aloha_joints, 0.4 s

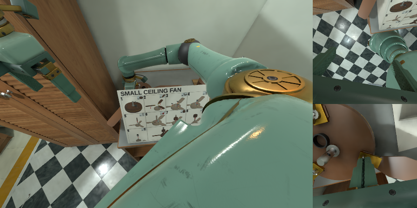R joints 79 43 -93 84 106 -90 -157, 516 -268 891, 0 0 -100, -71 70 0, 2. L joints 120 12 -89 92 154 -117 58, 404 -3 1208, 0 0 -100, -89 -46 0, 110. Torso joints 368. Base. Head -46 54. Camera 106 -52 1394, 40 -42 -81, -72 -70 0
[2.100, 0.202, -1.548, 1.609, 2.682, -2.041, 1.017, 1.00, 1.385, 0.754, -1.615, 1.466, 1.848, -1.568, -2.735, 0.02, 0.368, 0.000, 0.000, 0.000, -0.800, 0.950]

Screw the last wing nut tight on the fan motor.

[2.100, 0.201, -1.548, 1.607, 2.682, -2.041, 1.017, 1.00, 1.414, 0.756, -1.662, 1.466, 1.861, -1.533, -1.904, 0.00, 0.368, 0.000, 0.000, 0.000, -0.799, 0.950]
